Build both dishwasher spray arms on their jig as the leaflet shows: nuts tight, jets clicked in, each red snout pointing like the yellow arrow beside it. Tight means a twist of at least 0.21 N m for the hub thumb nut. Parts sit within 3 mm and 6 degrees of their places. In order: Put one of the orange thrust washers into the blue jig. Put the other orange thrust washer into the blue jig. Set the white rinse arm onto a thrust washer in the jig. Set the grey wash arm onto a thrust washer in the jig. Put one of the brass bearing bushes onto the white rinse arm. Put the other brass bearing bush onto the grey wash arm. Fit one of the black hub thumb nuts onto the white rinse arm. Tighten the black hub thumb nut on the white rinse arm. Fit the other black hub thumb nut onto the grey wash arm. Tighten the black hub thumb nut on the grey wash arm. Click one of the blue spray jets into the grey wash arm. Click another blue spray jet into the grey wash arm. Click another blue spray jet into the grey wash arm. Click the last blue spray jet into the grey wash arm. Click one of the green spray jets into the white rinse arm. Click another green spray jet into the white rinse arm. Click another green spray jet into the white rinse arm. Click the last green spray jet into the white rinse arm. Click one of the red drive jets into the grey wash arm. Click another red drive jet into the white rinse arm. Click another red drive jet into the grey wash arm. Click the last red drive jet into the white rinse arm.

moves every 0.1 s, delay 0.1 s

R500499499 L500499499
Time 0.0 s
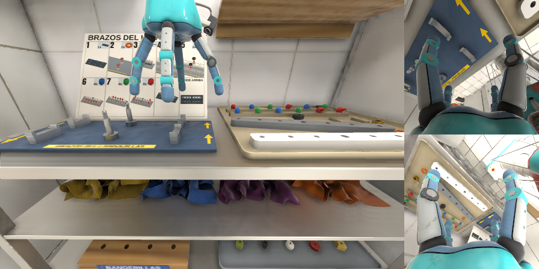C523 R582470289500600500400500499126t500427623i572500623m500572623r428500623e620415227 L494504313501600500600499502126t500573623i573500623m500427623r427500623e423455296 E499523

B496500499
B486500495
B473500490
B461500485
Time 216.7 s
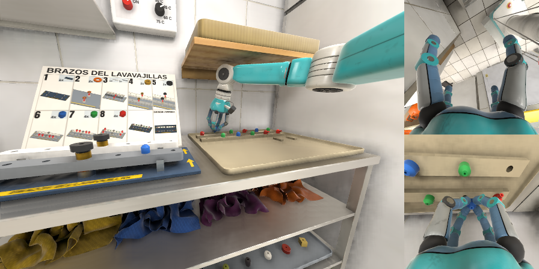C512 R518524395482596523411474537011t500488623i512500623m500512622r488500623e584479337 L403502225500600501583500557126t500573623i573500623m500427623r427500623e381454156 E466512

R485495479514489502500
R482495474515488500500
R481495470514489498500
R479495462510491497500
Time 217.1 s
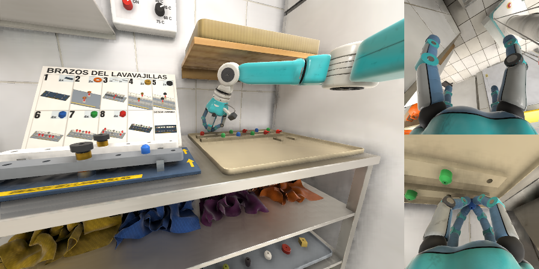C512 R510522384473587542407465512011t500488623i512500623m500512622r488500623e592478335 L403502225500600501582500557126t500573623i573500623m500427623r427500623e381454156 E466512

R477494455504495496500
R477493451498501497500
R479492451493506498500
R479491452489509498500
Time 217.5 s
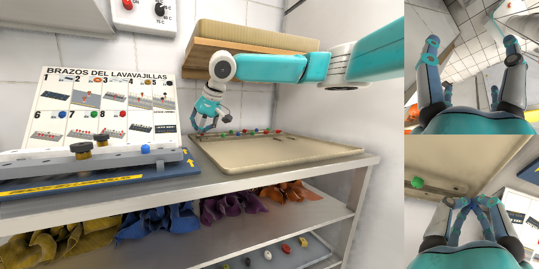C512 R502520368474586545405469506011t500488623i512500623m500512622r488500623e588478336 L403502225500600501582500557126t500573623i573500623m500427623r427500623e381454156 E466512

R477491453487510498500e464495507
R473490455487510497500
R470489457487509496500
R468489459487508496500
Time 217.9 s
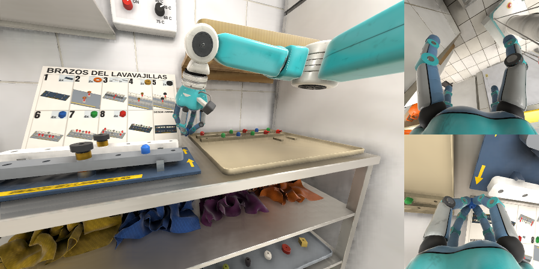C512 R490516344484594530407476527011t500488622i512500623m500512622r488500623e566476340 L403502225500600501583500557126t500573623i573500623m500427623r427500623e381454156 E466512

R466490460487508496500
R464491460486508495500
R464493462487507494500e450486489
R467498465489506495500e458487488
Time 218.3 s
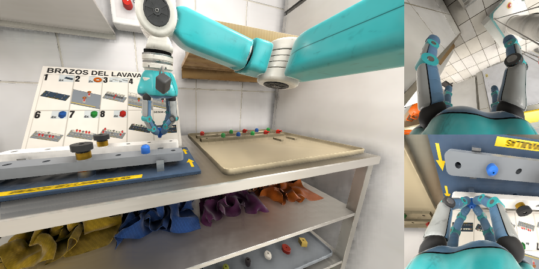C512 R475513327494599511409490541011t500488622i512500623m500512622r488500623e544473337 L403502225500600501583500557126t500573623i573500623m500427623r427500623e381454156 E466512

R472502468491505496500e465498488
R481505475494503498500
R488504484
R495502492499500500500
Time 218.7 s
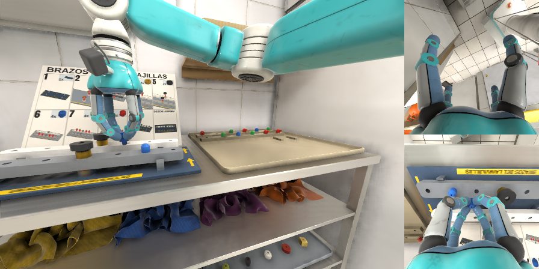C512 R464514314500600501412500547011t500488622i512500623m500512622r488500623e533473332 L403501225500600500583500556126t500573623i573500623m500427623r427500623e381454156 E466512

hold
hold
hold
hold
R501502498
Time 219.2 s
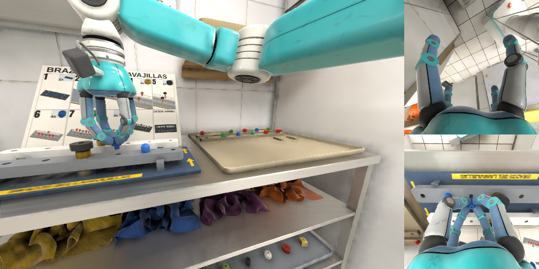C512 R463515313500600500412500547011t500488622i512500623m500512622r488500623e532473332 L403501225500600501583500557126t500573623i573500623m500427623r427500623e381454156 E466512

R501506498
R501507499
R501506499
R501503499
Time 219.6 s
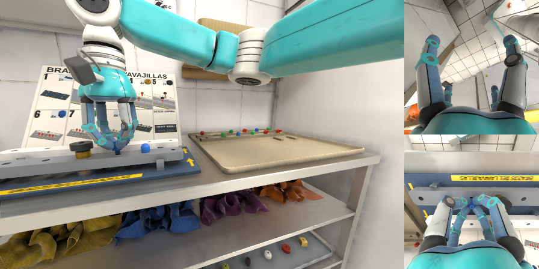C512 R463518313500600500412500547011t500488622i512500623m500512622r488500623e532475332 L403501225500600501582500557126t500573623i573500623m500427623r427500623e381454156 E466512

hold
hold
R500502500
R500505500
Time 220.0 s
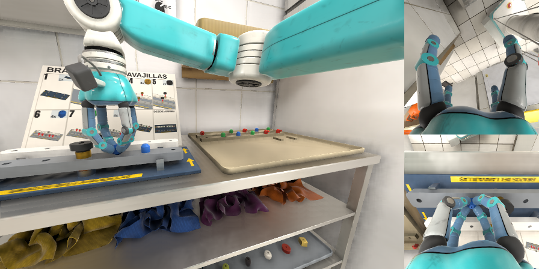C512 R464519313500600500412500547011t500488622i512500623m500512622r488500623e532476333 L403501225500600501582500557126t500573623i573500623m500427623r427500623e381454156 E466512

R501504499
Rt500509495i486500492m499486492r515500491
R500501500500500499500t500503499i495500498m500495498r505500498
R500498500t500499500i501500500m500501500r499500500
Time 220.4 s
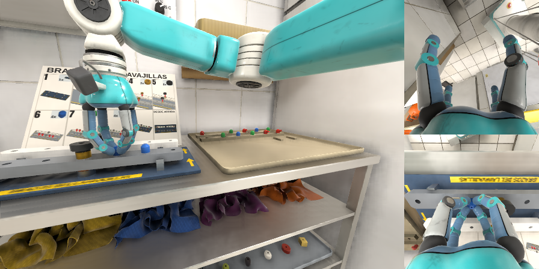C512 R464520313500600500412500547011t500488622i512500623m500513622r488500623e532476333 L403501225500600501583500557126t500573623i573500623m500427623r427500623e381454156 E466512

R500497499
R500496499
R501495499
R501494499
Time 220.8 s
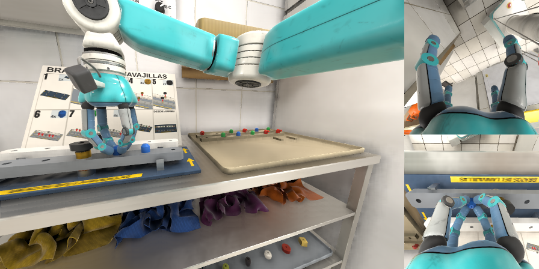C512 R464519313501600500412501547015t500486623i514500623m500514623r486500623e532476332 L403501225500600501583500556126t500573623i573500623m500427623r427500623e381454156 E466512

Rm500498499r502500499
R500497500
Ri501500500m500499500r500500501
Rt500499500r499500500
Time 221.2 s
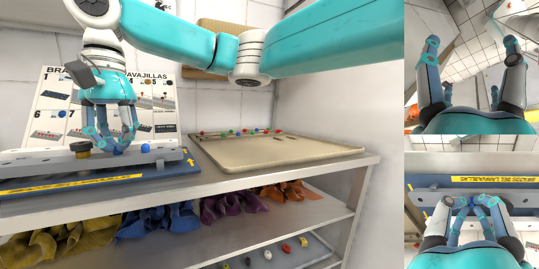C512 R464518313501600500412501547013t500487622i513500623m500513622r487500623e532475332 L403501225500600501583500557126t500573623i573500623m500427623r427500623e381454156 E466512

R501496499t500495501i505500500m500505501r495500500
R501490499t500489501i510500500m500511501r489500500
R502484500
R507481505502500501500
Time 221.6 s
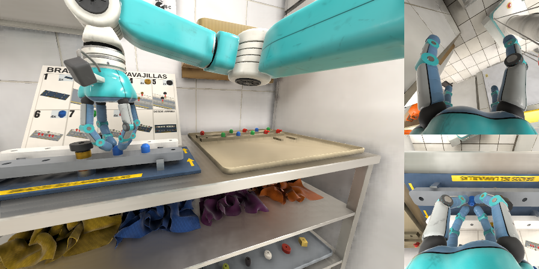C512 R464516313501600500412500547026t500480623i519500623m500519623r480500623e532473332 L403501225500600501583500557126t500573623i573500623m500427623r427500623e381454156 E466512

R514482512503500501500r497500500e515481505
R524487522505501501500e527479509
R532494529506501501500e537489511
R537501533506501501500e541497511
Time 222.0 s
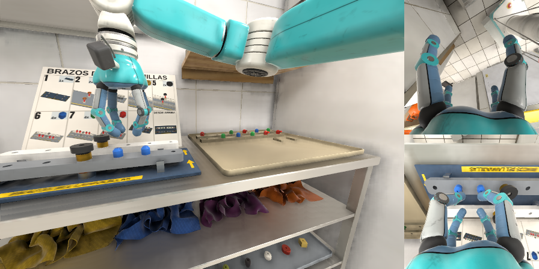C512 R471511320499600506412496548035t500476623i524500623m500524623r476500623e543468336 L403503225500600501582500557126t500573623i573500623m500427623r427500623e381455156 E466512

R538504535507500501500
R540504534507500501500
R541505533507501502500
R540506533508501502500
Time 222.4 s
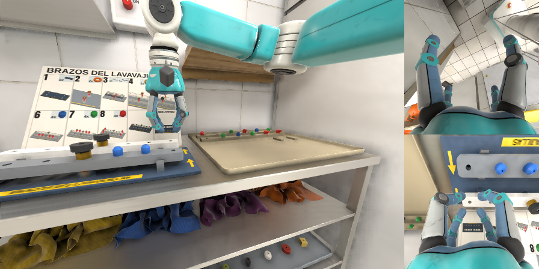C512 R488513335497599516413490548035t500476623i524500623m500524623r476500623e563468339 L403502225500600501583500556126t500573623i573500623m500427623r427500623e381454156 E466512

R541507532508500502500
R542508530509500502500
R543509530510501502500
R543509530510500502500
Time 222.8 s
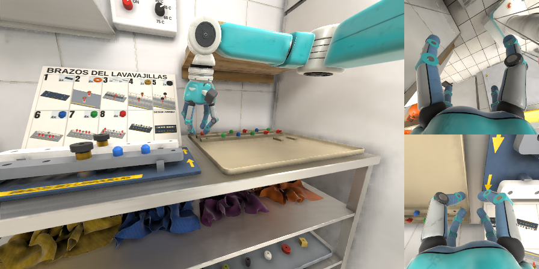C512 R504516348494596527413482547035t500476623i524500623m500524623r476500623e579469338 L403502225500600501582500557126t500573623i573500623m500427623r427500623e381454156 E466512

R542508531510500502500
R539506534510500501500
R537504537509500501500
R534502540506500501500
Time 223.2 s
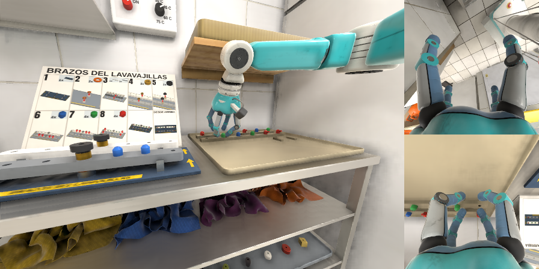C512 R522521363492591541414473543035t500476623i524500623m500524623r476500623e598469332 L403502225500600501582500557126t500573623i573500623m500427623r427500623e381454156 E466512

R532500541503500501500
R530499539498499500500
R526499534493499500500
R519499526491499500500
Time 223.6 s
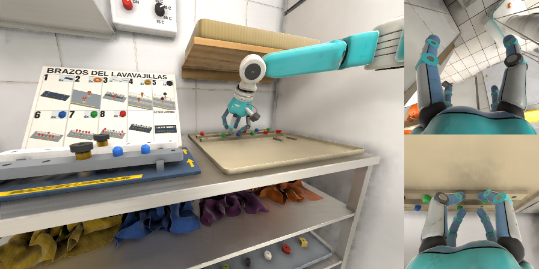C512 R536522380491589544414470542035t500476623i524500623m500524623r476500623e607468327 L403502225500600501583500557126t500573623i573500623m500427623r427500623e381454156 E466512

R513499516491499500500
R506499506
R502498501498500500500
hold
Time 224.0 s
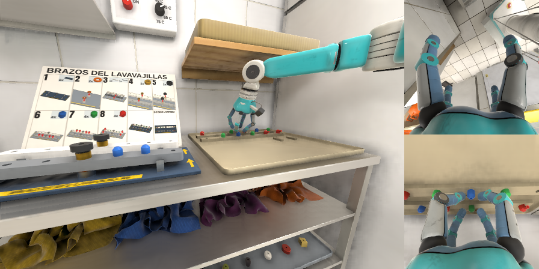C512 R542522388490594533413475544035t500476623i524500623m500524623r476500623e606469327 L403502225500600501583500557126t500573623i573500623m500427623r427500623e381454156 E466512

hold
R500500501494500498500
R501502502488500496500
R500504502485500495500
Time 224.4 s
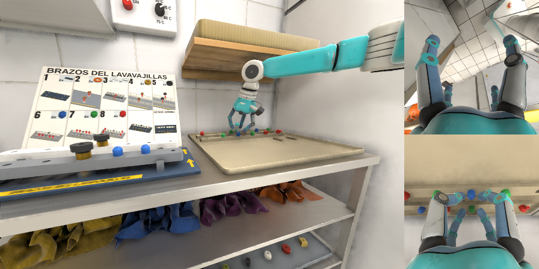C512 R542523389492596527413480545035t500476623i524500623m500524623r476500623e602470330 L403502225500600501583500557126t500573623i573500623m500427623r427500623e381455156 E466512

R500505501484500495500
R499507500485500496500
R500508500488500497500
R500505500493500498500
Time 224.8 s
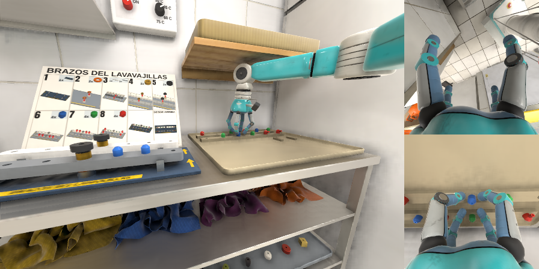C512 R542526389498600504412497548035t500476623i524500623m500524623r476500623e593473334 L403502225500600501583500557126t500573623i573500623m500427623r427500623e381454156 E466512

hold
hold
Rt500505500i497500500m500495500r504500500
Rt500506500i496500500r505500500
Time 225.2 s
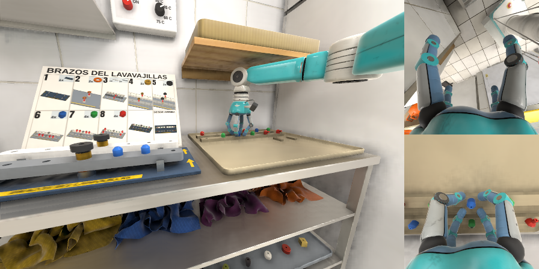C512 R542527388500600500412500548034t500476623i524500623m500524623r476500623e591474335 L403502225500600501582500557126t500573623i573500623m500427623r427500623e381454156 E466512

Rt500506500i496500500m500494500
Rt500506500i496500500m500494500r505500500
Rt500506500i496500500m500494500r505500500
Rt500506500i496500500m500494500r505500500
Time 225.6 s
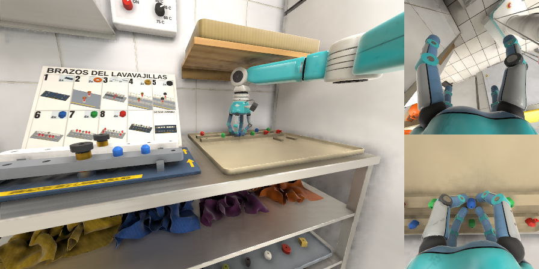C512 R542527389500600500412500548020t500484624i519500623m500517624r481500623e591474335 L403502225500600501582500557126t500573623i573500623m500427623r427500623e381454156 E466512

Rt500506500i495500500m500494500r505500500
Rt500501499i495500500m500498499r505500500
Ri495500500m500499499r505500500
Rt500500499i495500500r501500500
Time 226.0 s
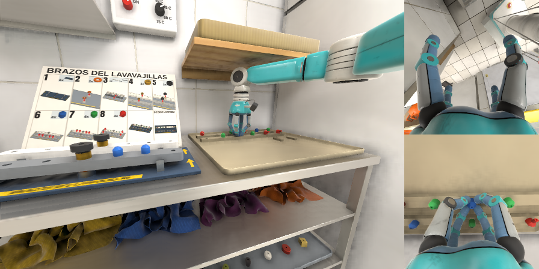C512 R542527389500600500412500548014t500487624i514500623m500514624r486500624e591474335 L403502225500600501583500557126t500573623i573500623m500427623r427500623e381454156 E466512

Rt500505498i496500498m500493497r505500497
Rt500510496i489500494m500486493r512500493
Rt500512494i487500491m500483491r516500491
R501497499i487500492m500484492r515500492
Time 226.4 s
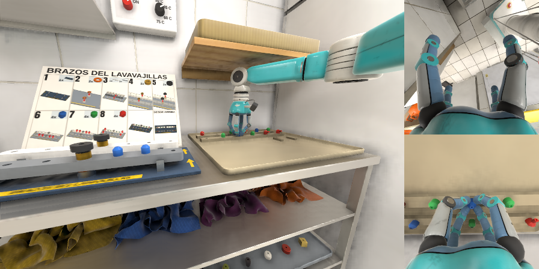C512 R542527388500600500412500548012t500488623i513500623m500513623r487500623e591474335 L403502225500600501583500556126t500573623i573500623m500427623r427500623e381454156 E466512

R501492499t500510495
R500488499501500501500i488500494
R500491499504500506500
R499495497507500511500e523495490
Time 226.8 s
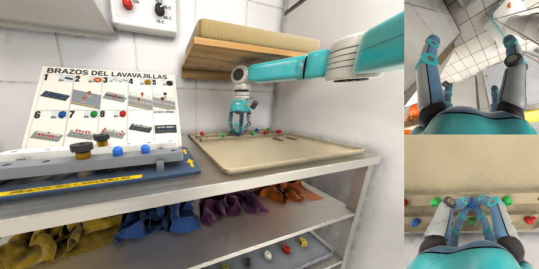C512 R542525388498600502412497548011t500488623i513500622m500513623r488500623e594472334 L403502225500600501582500557126t500573623i573500623m500427623r427500623e381454156 E466512

R498496494510500513500e529492486
R493496490511500514500
R487496485511500513500
R481495479512501512500
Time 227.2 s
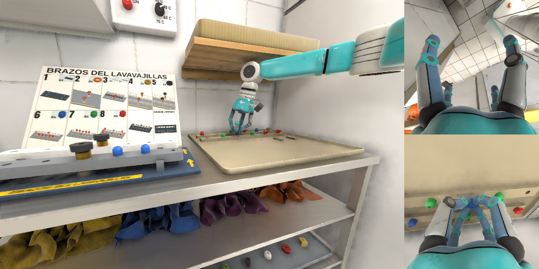C512 R539524386479596516415474546011t500488623i513500622m500513623r488500623e606470328 L403502225500600501583500557126t500573623i573500623m500427623r427500623e381454156 E466512

R473494472512501510500
R466494467510500507500
R462494465507500504500
R461493466505501501500
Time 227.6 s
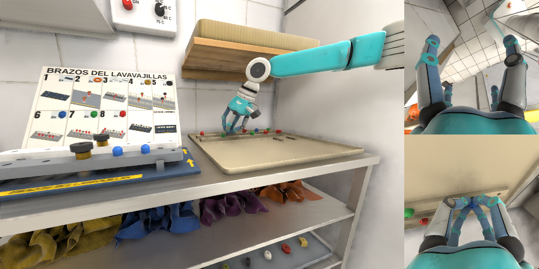C512 R526522374467589532420456541011t500488623i513500622m500513623r488500623e608469326 L403502225500600501582500557126t500573623i573500623m500427623r427500623e381454156 E466512

R460491468502501498500
R458490469500501497500
R457490471498500495500
R457490472496500494500e450501518
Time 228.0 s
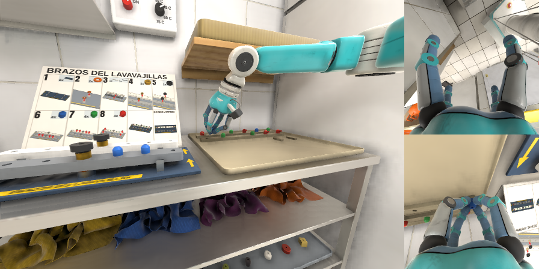C512 R508519360470589535419457541011t500488623i513500622m500513623r488500623e593472334 L403502225500600501583500556126t500573623i573500623m500427623r427500623e381454156 E466512

R456490473495501494500e445498516
R455490473495501494500e442498512
R455490473495500494500
R456491473495500494500
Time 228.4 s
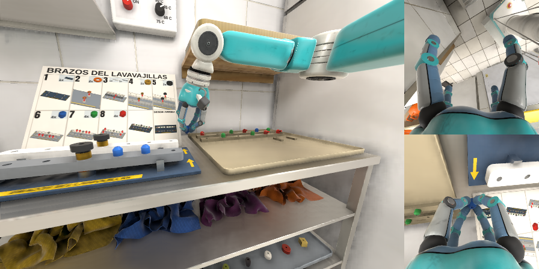C512 R489515348479594528416468544011t500488623i513500622m500513623r488500623e569471339 L403502225500600501582500557126t500573623i573500623m500427623r427500623e381455156 E466512

R456491472496500495500
R457492470496500496500
R459491469495500496500
R460490468495500496500
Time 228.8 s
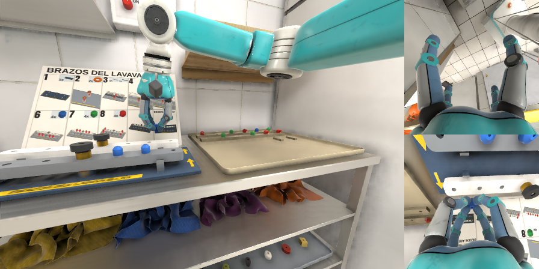C512 R470512336487597522414478546011t500488623i513500622m500513623r488500623e545469337 L403502225500600501583500557126t500573623i573500623m500427623r427500623e381454156 E466512

R461490466495500496500
R463492464494499496500e454493480
R463495464493499497500e456495477
R464500465493500497500e458499475
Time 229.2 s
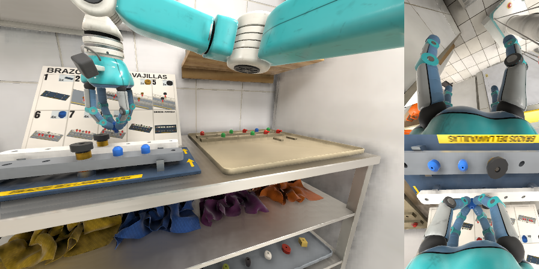C512 R453510320493599513413488547011t500488623i513500622m500513623r488500623e524467327 L403502225500600501582500557126t500573623i573500623m500427623r427500623e381455156 E466512

R468507468493500496500e463504474
R472511473494499497500e467507475
R480511481495499498500e477508481
R488508488497500499500e487505488
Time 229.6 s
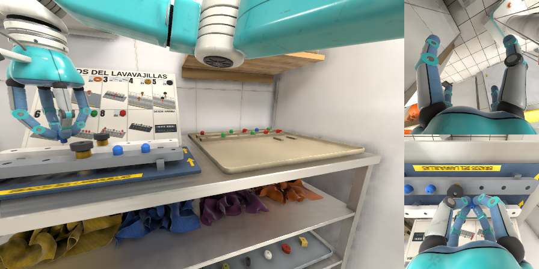C512 R439513307499600503412498547011t500488623i513500622m500513623r488500623e510469317 L403501225500600501583500556126t500573623i573500623m500427623r427500623e381454156 E466512

R494504495
hold
hold
R501498499499500500500
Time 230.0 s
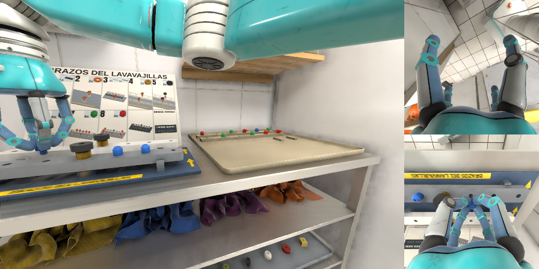C512 R437515305500600501412499547011t500488623i513500622m500513623r488500623e508470315 L403502225500600501583500557126t500573623i573500623m500427623r427500623e381454156 E466512

hold
hold
R502503499
R503507499
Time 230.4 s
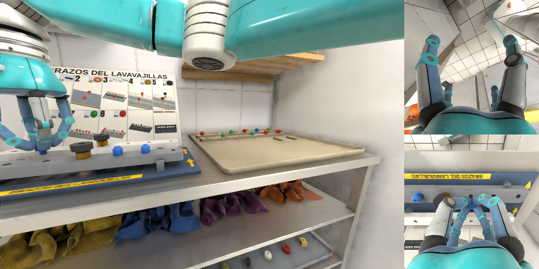C512 R437515305500600500412500547011t500488623i513500622m500513623r488500623e508470315 L403502225500600501583500557126t500573623i573500623m500427623r427500623e381454156 E466512

R502508499
R501506499
R500503499
R500500500
